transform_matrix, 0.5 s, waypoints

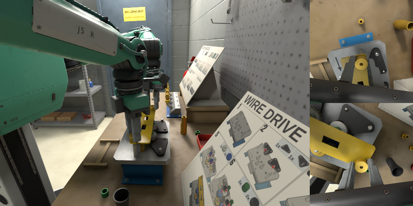R 528 -43 150, 0 0 -100, 73 -68 0, 26. L 516 167 149, 0 0 -100, 98 -19 0, 25. Base. Camera 693 -383 379, -27 90 -36, 96 27 -4
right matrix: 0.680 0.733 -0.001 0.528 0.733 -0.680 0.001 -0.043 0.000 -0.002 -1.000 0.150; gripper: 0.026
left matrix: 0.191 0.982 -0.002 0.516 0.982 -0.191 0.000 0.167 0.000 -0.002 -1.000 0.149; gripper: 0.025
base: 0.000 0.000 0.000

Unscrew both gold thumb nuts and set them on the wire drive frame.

right matrix: -0.450 0.893 -0.001 0.527 0.893 0.450 -0.001 -0.043 0.000 -0.002 -1.000 0.150; gripper: 0.000
left matrix: -0.856 0.517 0.002 0.517 0.517 0.856 0.005 0.167 0.001 0.005 -1.000 0.150; gripper: 0.000
